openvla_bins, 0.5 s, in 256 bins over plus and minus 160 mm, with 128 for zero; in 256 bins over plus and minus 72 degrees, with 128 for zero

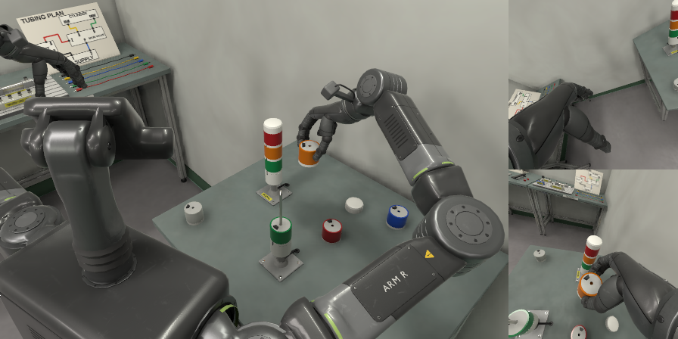R 132 -51 843, -30 83 47, -38 -56 74, 44, tips 15 14 125, 24 73 125, 6 73 126, -10 43 56, -22 41 51. L -471 -188 873, 5 78 62, -50 55 -66, 96, tips 15 12 123, 21 -106 124, 4 -106 125, -13 -107 122, -28 -104 102. Base. Camera 732, -5 -78 -62

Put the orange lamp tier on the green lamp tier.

108 129 85 127 100 105 78 128 128 128 128 128 128 128 128 128 128 128 128 128 128 128 128 128 128 128 128 128 255 128 128 128 128 128 128 128 128 128 128 128 128 128 128 128 128 128 128
